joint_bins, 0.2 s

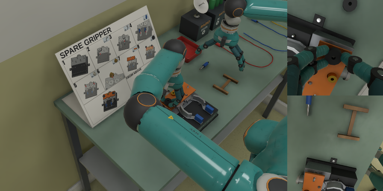R joints 75 70 -50 104 89 -97 -148, 472 -273 138, 0 0 -100, -95 -31 0, 126, tips 0 -90 136, 12 89 137, -12 89 138. L joints 103 29 -83 78 -86 80 88, 502 -15 82, 0 0 -100, 95 32 0, 17, tips 0 17 145, 12 -18 146, -12 -18 146. Torso joints 462. Base. Camera 79 566 915, 45 -48 -75, -71 -71 3

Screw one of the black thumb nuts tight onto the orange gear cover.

128 128 128 128 128 128 128 255 128 128 128 128 128 128 128 128 128 127 127 130 127 127 130 42 5 128 127 128 128 128 128 128 129 128 128 128 128 128
